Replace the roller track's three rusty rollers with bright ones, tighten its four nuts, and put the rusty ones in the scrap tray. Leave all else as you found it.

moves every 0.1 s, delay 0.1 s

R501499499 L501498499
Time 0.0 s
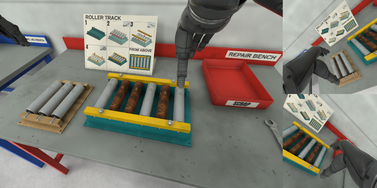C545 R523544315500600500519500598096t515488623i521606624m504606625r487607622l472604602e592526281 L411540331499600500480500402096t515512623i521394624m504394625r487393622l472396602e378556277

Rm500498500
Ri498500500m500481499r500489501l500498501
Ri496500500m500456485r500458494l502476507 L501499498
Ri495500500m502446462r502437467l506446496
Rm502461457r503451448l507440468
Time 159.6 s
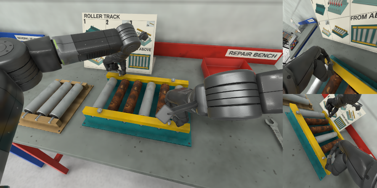C545 R524587309500600501469499595005t518533606i518559608m507545563r490542556l478542551e606517266 L473593375500600499574500433004t517466606i518440608m506455562r490458556l478459551e427539312

R527499503 L490473496500501500500
R533503504e524509480 L486480495500507500500
R533503505 L484493493500514500500
R531502506 L482501492500517500500
R532502507 L481501491500518500500
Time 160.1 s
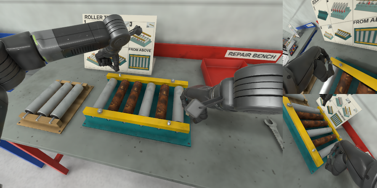C545 R539587312500600500469500595005t518533606i518559608m507545563r490542556l478542551e616520258 L466586373500600499565500424004t517466606i518440608m506455562r490458556l478459551e419536309

R533501507 L481500491500518500500
R534501507 L481500491500518500500
R533500506e514508480 L482501491500518499500e470503482
R530502504 L483501491500518499500
R524509501 L482500490500518500500
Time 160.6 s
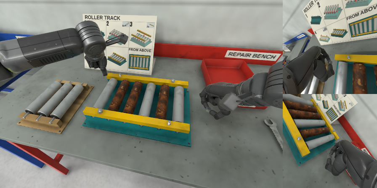C545 R556589316500600500469500595005t518533606i518559608m507545563r490542556l478542551e626526247 L457587369500600499536500407004t517466606i518440608m506455562r490458556l478459551e402539301

R516519498 L482501491500518500500
R512523497 L482501492500517500500t502495498r500499499
R510523497 L482501491500517500500
R505519497 L483501491500518499500
R502515498 L482501492500518499500
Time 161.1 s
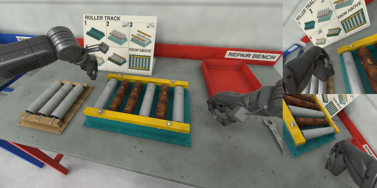C545 R563598316500600500469500595005t518533606i518559608m507545563r490542556l478542551e630533242 L448588365499600500508500400004t518467606i518440608m506455562r490457556l478458551e389542291

R500513499 L481501492500518500500
R500513500 L482503492500517500500
R500513500e499503505 L488515494500511500500
R500513499 L495529496
R500513500 L499538497e498507498
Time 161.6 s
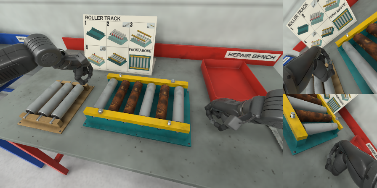C545 R564607316500600500469500595005t518533606i518559608m507545563r490542556l478542551e630536244 L439593362499600500479500402005t519467606i518440608m506455562r490457556l478458551e381546281

R500513500 L499539496
R501513500 L498538496
R500513498 L498536497
R500507499 L499522499
R500502499 L500507499
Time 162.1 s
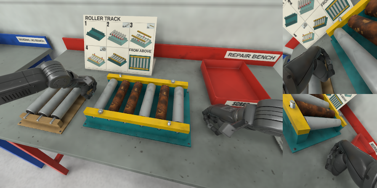C545 R564614316500600500469500595005t518533606i518559608m507545563r490542556l478542551e630540246 L438613361499600499479499402005t519467606i518440608m506455562r490457556l478458551e380552281

hold
hold
hold
hold
R501500499i502492495 L501500500
R501501499 L501501500
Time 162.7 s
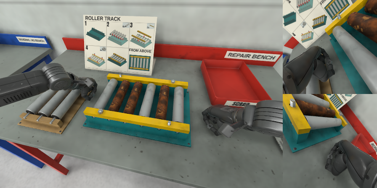C545 R564614316500600500469500595005t518533606i518559608m507545563r490542556l478542551e630540246 L438614361499600500479500402005t519467606i518440608m506455562r490457556l478458551e380552281

L500501500
R500501500 L499501499
R500501500 L500501499
R500501499 L500501499
R500501499 L501501499
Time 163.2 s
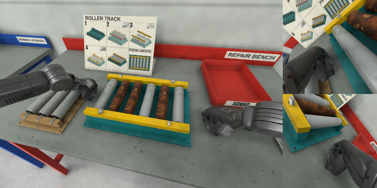C545 R564615316500600500469500595005t518532606i519559608m507545563r490542556l478542551e630540246 L438615361499600500479500402005t519467606i518440608m506455562r490457556l478458551e380553281

R500501499 L501501499
R501501499 L501501499t500495498i501506497
R501501499 L500501499
R501502499
R500502499 L499500499
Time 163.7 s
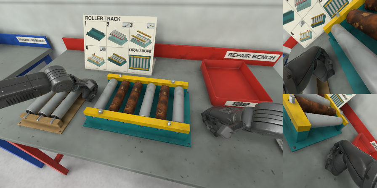C545 R564616316500600500469500595005t518532606i519559608m507545563r490542556l478542551e630541247 L438617361499600500479499402004t518467606i518440607m506455562r490457556l478458551e380553281

L500501499
R500501498 L500501499
R500502498 L500501499
R500502499 L500501499
R500499499 L500498499
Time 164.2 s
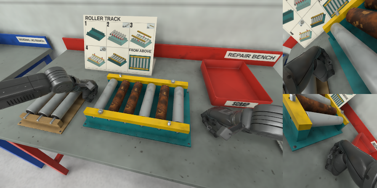C545 R564617316500600501469499595005t518532606i519559607m507545563r490542556l478542551e630542247 L438617361499600500479500402004t518467606i518440607m506455562r490457556l478459551e380553281

hold
hold
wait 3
L502499499
L503499499
L504499498
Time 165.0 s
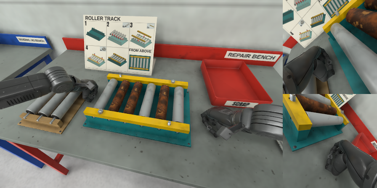C545 R564617316500600500469500595005t518532606i519559607m507545563r490542556l478542551e630542247 L439617361499600500479500402004t518467606i518440607m506455562r490457556l478459551e380553281

Rt500503499i500494498 L504499498t500496499i501504498
Rt500501499i500498499 Lt500499500i500502500
R500499500t500499500i501500500 Lt500501500i500499500
Rt500499500i501501500 L501499499
Rt500498500i500501499 Lt500502500i500498500
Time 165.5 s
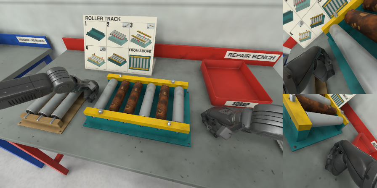C545 R564617316500600500469500595007t518531607i519560608m507545563r490542556l478542551e630542247 L440617361499600500479500402006t518468606i518439608m506455562r490457556l478459551e381553282

Rt500497500i499502499 Lt500503501i500498500
Rt500494500i499507499m500499502r500499501l500499501 Lt500506501i499494500m500501502r500501501l500501501
Rt499491500i499509500m500499505r501497503l500500503 Lt499507500i499491500m500501506r500503503l500501504
Ri499506501m500498507r500499506l500499504 Lt499507500i499494500r500502506l500501503
Rm500499507r500499505l501497504 Lt498505499m500500506l501501506
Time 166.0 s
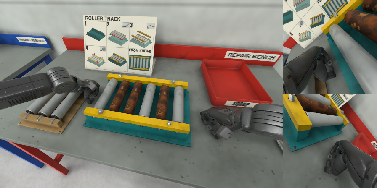C545 R564617316500600500469500595016t518525607i518567607m507544565r490541558l478541552e630542247 L440617361499600500479500402015t518474607i517433607m506456565r490459557l478459553e381553282

R500497499t499500500m500500506l501498504 L500497499t499501500m500500506l501501504
R501491499i500499500r500500504l501499504 L500490499t500498500r500500502l501501504
R501483500t500504499i500497499m500500501r500500503l500500502 L500482499m500500503r500500502
R501478500t501503500i500501500m499500501l500500502 L501478498r500500502
R501478499t500502500r500500501 L500479498r500500502
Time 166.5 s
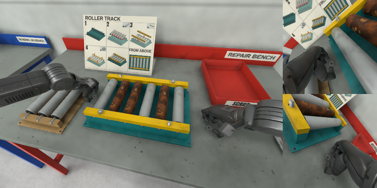C545 R564613316500600500469500595017t517523606i517568607m507543573r490540565l479539559e630540246 L440613361499600500479500402018t517476606i517430607m506456574r490460564l479461559e380553281

R501486499i500502500m500500501 L500486499r500500502
hold
hold
R500499499
hold
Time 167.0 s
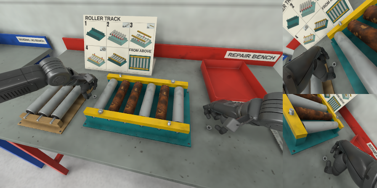C545 R564608316500600500469500595017t517525606i517570607m506543574r490540566l479539560e631538244 L440609361499600500479500402018t517475606i517430607m506456574r490460566l479461560e380551281

hold
R500498498
hold
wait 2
R501487499 L501484498
R502474500 L501469496
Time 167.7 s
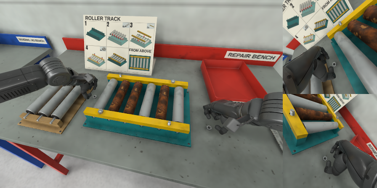C545 R564608316500600500469500595017t517525606i517570607m506543574r490540566l479539560e631538244 L440609361499600500479500402018t517475606i517430607m506456574r490460566l479461560e380551281

R502467499 L500460495
R502469498e499486493 L502463494500501500500
R501470499 L508473486500505500500
R501470500 L513484477500509500500
R502470500 L514490471500511500500
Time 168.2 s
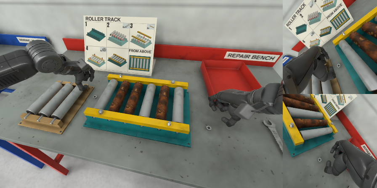C545 R565594317500600501469499595017t517525606i517570607m506543574r490540566l479539560e631532241 L441593358500600500476500403018t517475606i517430607m506456574r490460566l479461560e379548279

R503468500 L515489470500512500500
R502468500 L515489471499512500500
R502469501e497488497 L515489471499512500500
R502469502 L515490470500513500500
R501472501 L515492471500512500500
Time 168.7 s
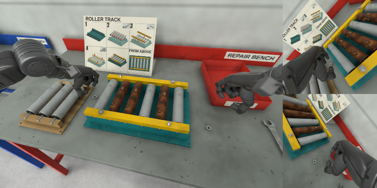C545 R566580317500600501469499595017t517525606i517570607m506543574r490540566l479539560e630527238 L448589345499600500458500409018t517475606i517430607m506456574r490460566l479461560e376548275

R500482500 L514500475500510500500
L513508479499509500500
L513513481499508500500
L513513481500508499500
L512513481500508499500
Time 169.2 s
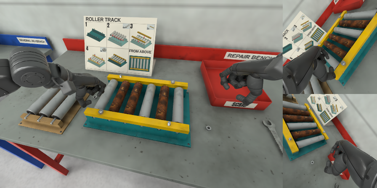C545 R566571318500600500469500595017t517525606i517570607m506543574r490540566l479539560e629525238 L455589332499600500442499419018t517475606i517430607m506456574r490460566l479461560e375549272

L511512482500507500500
L507507488500505500500
hold
hold
hold
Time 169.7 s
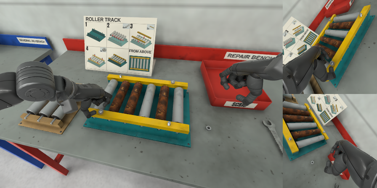C545 R566571318500600500469500595017t517525606i517570607m506543574r490540566l479539560e629525238 L460595325499600500433500426018t517475606i517430607m506456574r490460566l479461560e374550272

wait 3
L499499500
hold
L500499499
hold
hold
R499499500500500501500
R494499500499501504500
R487500501498502508500
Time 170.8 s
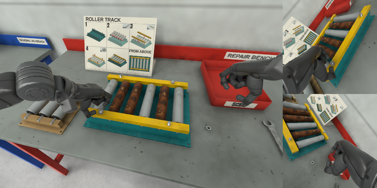C545 R566571318499600500469500595017t517525606i517570607m506543574r490540566l479539560e629525238 L460595325500600500433500426018t517475606i517430607m506456574r490460566l479461560e374550272

R479500503498503512500e497499507
R472499504497504516500
R465498505495505521500
R459497506493507526500e494504516
R455495507491509529500 Le500496500
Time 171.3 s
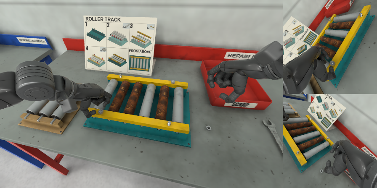C545 R553571320475597495475498597017t517525606i517570607m506543574r490540566l479539560e628526243 L460595325500600500433500426018t517475606i517430607m506456574r490460566l479461560e374550272

R452491508488510533500
R449486510485512537500
R450484512481514540500e490513525
R451479516478515544500
R456475520474517547500
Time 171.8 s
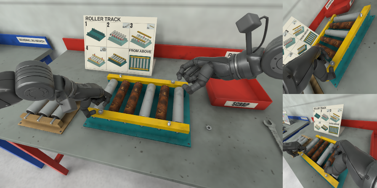C545 R525564325423562485492514599017t517525606i517570607m506543574r490540566l479539560e623529254 L460594324500600500433500426018t517475606i517430607m506456574r490460566l479461560e374549271

R463475525470518549500
R470476531467519551500
R480480536464520553500
R491484542460521556500
R504490547456522558500
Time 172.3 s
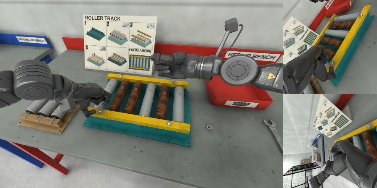C545 R506548340404474506489560579017t517525606i517570607m506543574r490540566l479539560e615539268 L460594324500600500433500426018t517475606i517430607m506456574r490460566l479461560e374549271

R516495547455523558500e482521519
R526497541458522554500e486509513
R530498533461520550500
R531502526464518545500e492497506
R528506519466517542500
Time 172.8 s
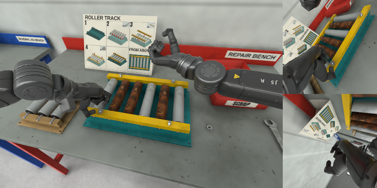C545 R518545365472439574440571537017t517525606i517570607m506543574r490540566l479539560e607548276 L460594324500600500433500426018t517475606i517430607m506456574r490460566l479461560e374549271

R525511513467518541500e493492504
R521517507468518539500e493492504
R518520501469519537500e493492504
R516523496470519536500e495494503
R516522492470520536500
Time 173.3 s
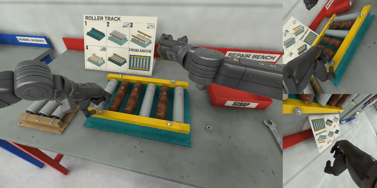C545 R532555373529493596410533529017t517525606i517570607m506543574r490540566l479539560e604545279 L460594324500600500433500426018t517475606i517430607m506456574r490460566l479461560e374549271

R516521490471522536500e497498502
R516519488472524536500
R515515486473525536500e499500500
R514513485475525534500
R512508485476525532500
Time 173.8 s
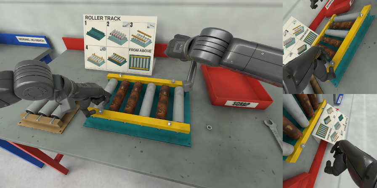C545 R540569366543563564419497558017t517525606i517570607m506543574r490540566l479539560e604545279 L460594324500600500433500426018t517475606i517430607m506456574r490460566l479461560e374549271

R510508484478523529500
R507503485480521526500e503502499
R505501486482519523500
R504499488484516519500
R503498489487513515500
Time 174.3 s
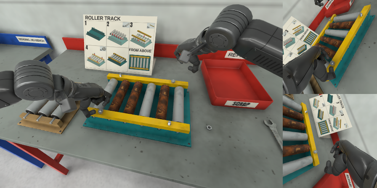C545 R543573358521595522450491586017t517525606i517570607m506543574r490540566l479539560e605547278 L460594324500600500433500426018t517475606i517430607m506456574r490460566l479461560e374549271

R502498490490510511500
R501498493493507508500
R501499496496504505500
hold
hold
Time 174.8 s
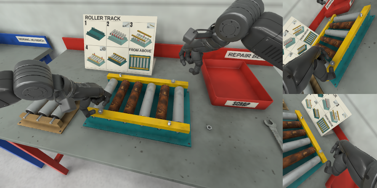C545 R543573353500600500469500595017t517525606i517570607m506543574r490540566l479539560e605548278 L460594324500600500433500426018t517475606i517430607m506456574r490460566l479461560e374549271

hold
R494511507
R487525516
R484534520
R486531519
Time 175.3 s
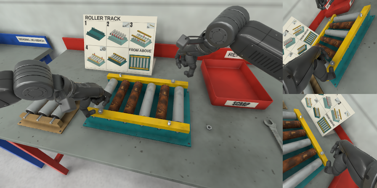C545 R539580357500600500469500595017t517525606i517570607m506543574r490540566l479539560e603550280 L460594324500600500433500426018t517475606i517430607m506456574r490460566l479461560e374549271

R491525513
R496519507
R499517503
R499515502
R499509501
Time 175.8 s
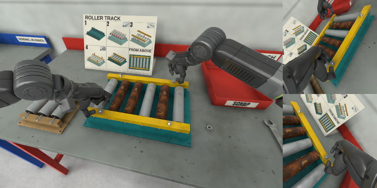C545 R535592363500600500469500595017t517525606i517570607m506543574r490540566l479539560e597557283 L460594324500600500433500426018t517475606i517430607m506456574r490460566l479461560e374549271

Re499498500
R500499499
R501498499
hold
R502502499 L502502498
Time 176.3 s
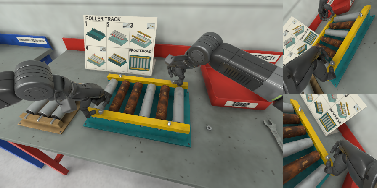C545 R535594364500600500469500595017t517525606i517570607m506543574r490540566l479539560e597558284 L460595324500600500433500426018t517475606i517430607m506456574r490460566l479461560e374549271

R502504499 L502504497
L502503497
hold
hold
hold
R501499499500502500500 L501499500500502500500
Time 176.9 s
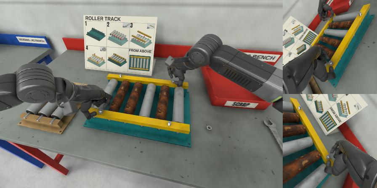C545 R535596363500600500469500595017t517525606i517570607m506543574r490540566l479539560e597559283 L461596324500600500433500426018t517475606i517430607m506456574r490460566l479461560e374549271

R501499498500512500500 L501499500500511500500
R500500498500522500500 L501500500500522500500
R500500498500527500500 L501500499500528500500
R501501498500529500500 L501500499500529500500
R501501498500529500500 L502500499500528500500
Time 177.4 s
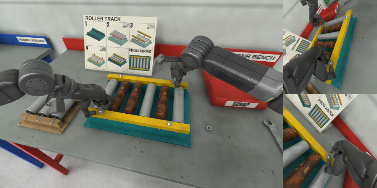C545 R535596363500600500500500600017t517525606i517570607m506543574r490540566l479539560e595558285 L461597324500600500413499451018t517475606i517430607m506456574r490460566l479461560e375550271

R501501498500529500500e481495509 L502501499501529500500
R500500498500529500500 L501501499501529500500
R500500498500529499500 L501500499500529500500
R499500498500528499500 L501500499500529500500e512498518
R500500499500527500500 L502500499500527500500
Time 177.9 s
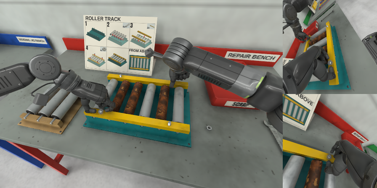C545 R535597363500600500551500586017t517525606i517570607m506543574r490540566l479539560e585557289 L462597324500600500400500500018t517475606i517430607m506456574r490460566l479461560e378551277

R500500498500517500500 L501500499500517500500
L501500498500507500500
hold
hold
R501498499500500500500t501503500i500498500 Lt500498500i500502500
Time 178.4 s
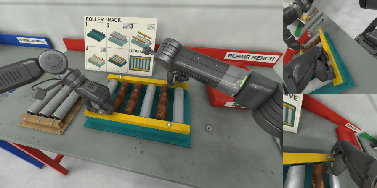C545 R535598363500600500567500574017t517525606i517570607m506543574r490540566l479539560e578557291 L462598325500600500402500522018t517475606i517430607m506456574r490460566l479461560e381551282

Rt501505500i500495500 Lt500495500i500505500
hold
Ri500496500 Li500505500
Ri500495500 Li500505500
Rt500501500 Lt500499500i500505500
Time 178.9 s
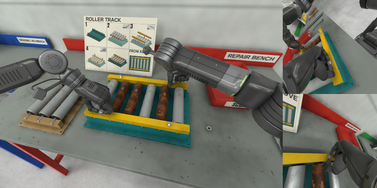C545 R535598363500600500567500574010t518529606i518565607m506543574r490540566l479539560e578557291 L462598325500600500402500521010t517471606i517435608m506456574r490460566l479461560e381551282

Rt500502500i501495500 Lt501498500i501505500
Rt500503500i501495500 Lt500497500i500501500
Ri500500501 Lt500496500i500499500
Rt500501499i500499499m500500499 Lt500501499i500502499
Rt500503497i500496497m500500497r500501498l500500498 Lt501499498i501505498m500500499r500500499l500500499
Rt501505497i501494496r500500497l501500497 Lt500497498i501507497m500500497r500500497l500500497
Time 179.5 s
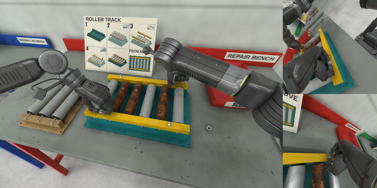C545 R535598363500600500567500574006t517531606i518560608m506543574r490540566l479539560e578557291 L462598325500600500402500521006t517468606i518439608m506456574r490460566l479461560e381551282

R501499499501498500500m500500497r500500497 L500499499500498500500t500495498i501507497l501500497
R501499500501487500500m500500497r500500497l501501497 L499499499500487500500t500495498i501507497m500500497r500500497
R501499500500475500500m500500497r500500497 L499499500500475501500m500500497r500500497l501499497
R501499500500470500500t500504498m500500497r500500497l500500498 L499499500500469501500m500500497
R501499500500468500500m500500497r500500497l500500498e526501491 L499500499500468500500m500500497r500500497l500500498
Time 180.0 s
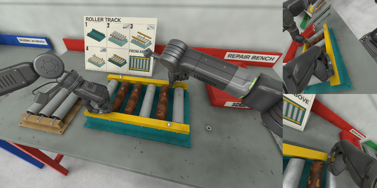C545 R535598364500600500548500588005t519532606i518560607m507543569r490540561l479540555e583557290 L462598325499600500400499498005t518467606i518439608m507456569r490460561l479460555e379551279

R501499500500468501500 L499499499500467499500m500500497r500499497l500500498
R501499500500467501500m500500497r500501497l500501498 L499499499500467500500
R501499500500468500500 L499499499500468500500m500500497r500499498l500499498e495496490
R500499500500468500500 L499500498501468500500
R500499500500468501500m500501498r500501499l500501499 L499500498501468500500
